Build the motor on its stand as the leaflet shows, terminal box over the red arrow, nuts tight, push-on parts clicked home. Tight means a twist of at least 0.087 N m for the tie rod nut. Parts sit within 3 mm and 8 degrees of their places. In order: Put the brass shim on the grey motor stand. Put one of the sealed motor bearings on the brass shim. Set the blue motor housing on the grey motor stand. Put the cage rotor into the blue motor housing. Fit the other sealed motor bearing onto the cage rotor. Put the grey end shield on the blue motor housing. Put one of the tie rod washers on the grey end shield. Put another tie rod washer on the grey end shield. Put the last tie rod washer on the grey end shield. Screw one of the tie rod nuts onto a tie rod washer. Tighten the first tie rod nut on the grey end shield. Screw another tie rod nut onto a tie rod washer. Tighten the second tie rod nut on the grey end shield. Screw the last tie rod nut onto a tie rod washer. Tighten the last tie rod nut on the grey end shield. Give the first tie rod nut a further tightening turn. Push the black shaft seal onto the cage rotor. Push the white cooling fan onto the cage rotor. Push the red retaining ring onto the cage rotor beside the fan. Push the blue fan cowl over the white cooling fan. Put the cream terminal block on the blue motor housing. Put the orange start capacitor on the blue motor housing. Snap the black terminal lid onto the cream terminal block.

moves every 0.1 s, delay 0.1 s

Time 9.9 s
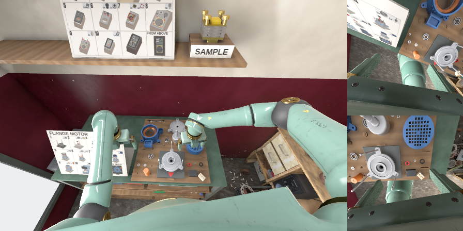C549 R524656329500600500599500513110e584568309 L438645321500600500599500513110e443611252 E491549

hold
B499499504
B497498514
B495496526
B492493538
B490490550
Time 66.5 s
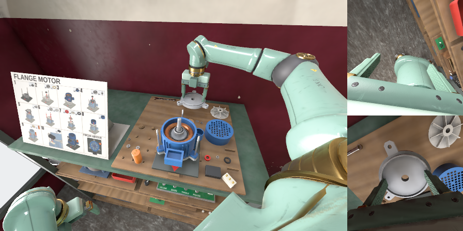C542 R524586374500600501592500461086e582536332 L417646269500600500584500554110e450617211 E466543

R486459459
R486460458
R485463456
R484468453
R483474449
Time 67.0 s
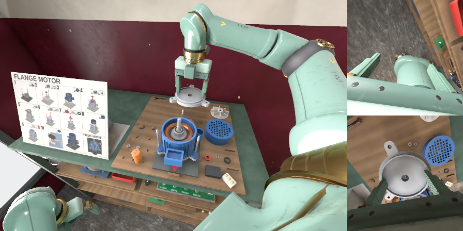C542 R516565351500600501592500461085e583528331 L417646269500600500584500554110e450617211 E466543

R483480447
R483485447
R484489450
R487492462
R492494475
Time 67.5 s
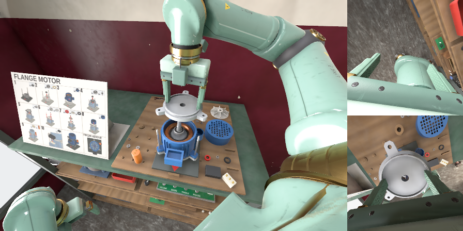C542 R507557324500600501592500461086e576523333 L417646269500600500584500554110e451617211 E466543

R496497487
R499498495
hold
hold
hold
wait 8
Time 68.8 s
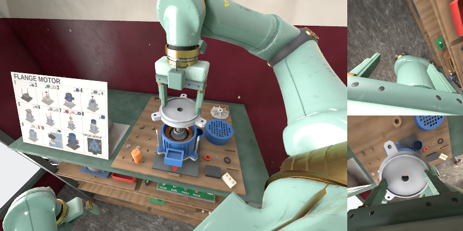C542 R505556319500600500592500461086e572522334 L417646269500600500584500554110e450617211 E466543

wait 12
R500506499
R500514499
R501520499
R501522499
R500518499
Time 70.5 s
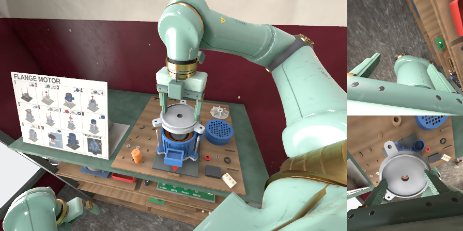C542 R505564319500600500592500461086e573526334 L417646268500600500584500554110e450617211 E466543

R500511500
R500507499
R501506499
hold
hold
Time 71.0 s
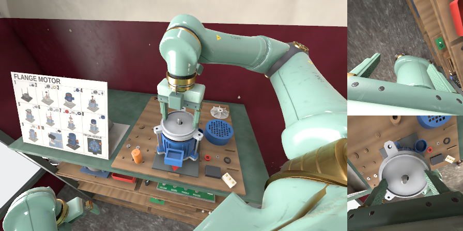C542 R505570319500600500592500461086e574530335 L417646269500600500584500554110e450617211 E466543

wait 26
R500506499
R500512499
R501515500500500500500
R501518500
hold
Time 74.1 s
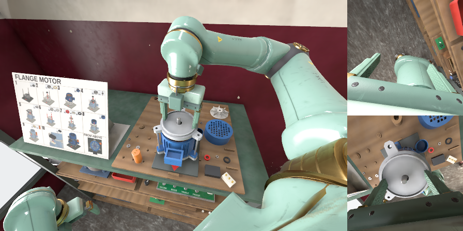C542 R505570320498600502592503461086e574530336 L416646269500600500584500554110e450617212 E466543

R501518500498500498490
R501518500497500498490
R501518500497500498490
R500501502500500500493 L500500501
hold
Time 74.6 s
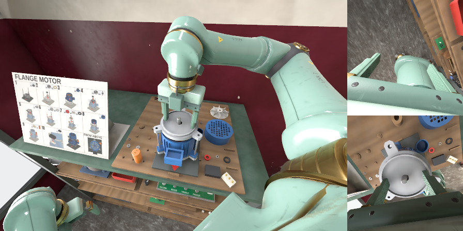C542 R505570320498600503592503461077e574530335 L417646269500600500584500554110e450617211 E466543

hold
hold
L500500500
hold
hold
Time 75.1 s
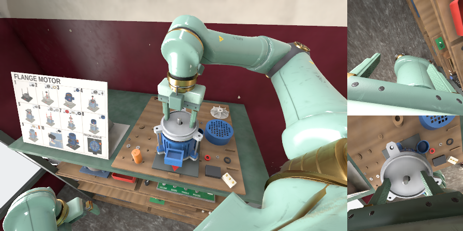C542 R505570320498600504592503461070e574530335 L417646269500600500584500554110e450617211 E466543

R501501497
R502501496
hold
R502501498499500500530
R501501498
